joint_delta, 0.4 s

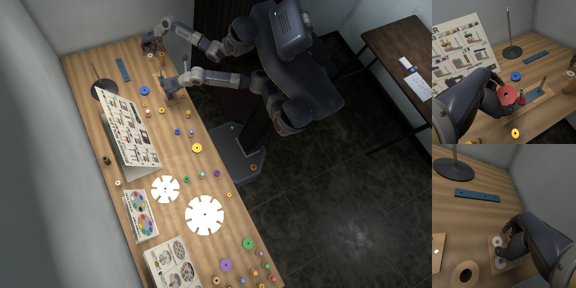R joints 85 37 -34 61 44 -62 -25, 382 -641 49, 10 15 -98, 84 -54 0, 25, tips 15 19 125, 15 75 125, 6 44 74, -10 40 66, -21 39 60. L joints -98 65 83 64 -61 -41 33, 384 -326 145, -5 -42 -90, -99 13 0, 32, tips 15 -14 124, 14 -78 125, 6 -45 63, -10 -43 56, -22 -42 51. Torso joints 652. Base. Camera 656 430 1393, -26 -26 -93, -89 44 13

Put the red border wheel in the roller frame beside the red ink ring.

R500500500500500500500499t500501500i500500500m500500500r500499500l500500500 L504490502490504508503485t500491499i502509499m500500500r500500500l500500500 B500500500
